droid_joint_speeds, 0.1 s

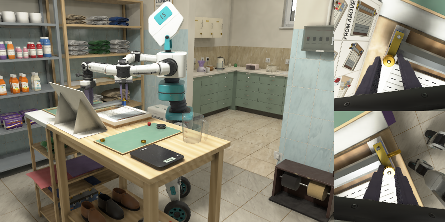R joints 96 2 -95 90 -84 85 161, 394 65 102, 0 0 -100, -96 -28 0, 25. L joints 89 37 -87 67 88 -92 -161, 581 280 102, 0 0 -100, -19 -98 0, 37. Torso joints 407. Base. Camera -92 2108 572, 8 -96 -26, -100 -8 1

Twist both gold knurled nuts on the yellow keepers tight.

[0.00, 0.00, 0.00, 0.00, 0.00, 0.00, 0.09, 0.69, 0.00, 0.01, 0.01, 0.00, 0.00, 0.00, -0.07, 0.72, 0.000, 0.000, 0.000, 0.00]
